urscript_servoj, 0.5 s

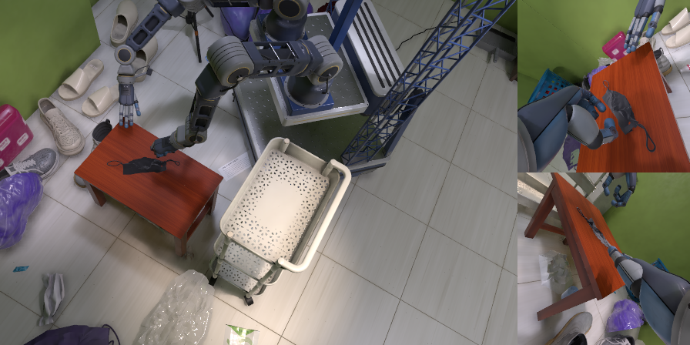R joints 31 103 62 57 -28 40 -88, 796 -53 371, 4 17 -98, 23 96 18, 24, tips 47 87 62, 22 120 82, 4 127 89, -14 121 82. L joints 12 60 2 111 -25 -29 4, 713 183 445, 1 0 -100, -98 18 -1, 8, tips 15 -25 90, 15 -54 91, 5 -37 62, -8 -34 55. Torso joints 257. Camera 794 877 1842, -25 -35 -90, -95 28 16
servoj([0.5494, 1.8039, 1.0899, 0.9989, -0.4948, 0.6986, -1.5428]) # right
rq_move(180) # right
set_thumb([0.047, 0.087, 0.062]) # right
set_index([0.022, 0.120, 0.082]) # right
set_middle([0.004, 0.127, 0.089]) # right
set_ring([-0.014, 0.121, 0.082]) # right
servoj([0.2150, 1.0514, 0.0265, 1.9385, -0.4442, -0.5061, 0.0716]) # left
rq_move(230) # left
set_thumb([0.015, -0.025, 0.090]) # left
set_index([0.015, -0.054, 0.091]) # left
set_middle([0.005, -0.037, 0.062]) # left
set_ring([-0.008, -0.034, 0.055]) # left
set_torso([0.257])

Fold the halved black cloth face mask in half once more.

rq_move(178) # right
set_middle([0.004, 0.129, 0.086]) # right
servoj([0.2179, 1.1178, -0.0175, 2.0465, -0.4141, -0.6771, 0.0080]) # left
set_thumb([0.015, -0.025, 0.091]) # left
